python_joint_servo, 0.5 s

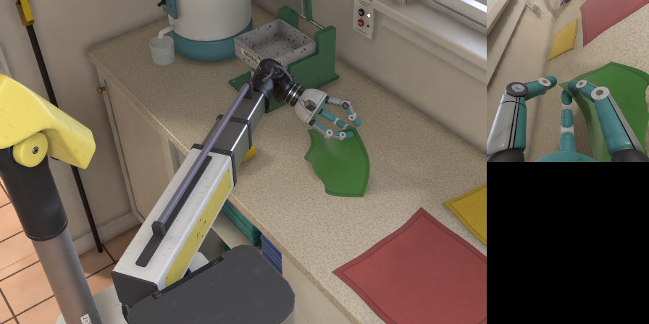R joints 56 98 98 -65 -95 -100, 207 -633 1025, -80 -43 -42, 26 38 -89, 15, tips 0 -28 147, 8 4 146, -8 3 146. Torso joints 647. Camera -737 270 2114, 63 -39 -67, -57 -82 -6
arm.servo_j([0.980, 0.098, 0.098, -1.138, -1.663, -1.742])
arm.gripper.move(0.015)
arm.move_thumb(0.000, -0.028, 0.147)
arm.move_index(0.008, 0.004, 0.146)
arm.move_middle(-0.008, 0.003, 0.146)
torso.move(0.647)

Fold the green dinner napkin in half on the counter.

arm.servo_j([0.966, 0.096, 0.096, -1.168, -1.671, -1.748])
arm.gripper.move(0.012)
arm.move_thumb(0.000, -0.029, 0.147)
arm.move_index(0.006, 0.003, 0.145)
arm.move_middle(-0.005, 0.003, 0.145)
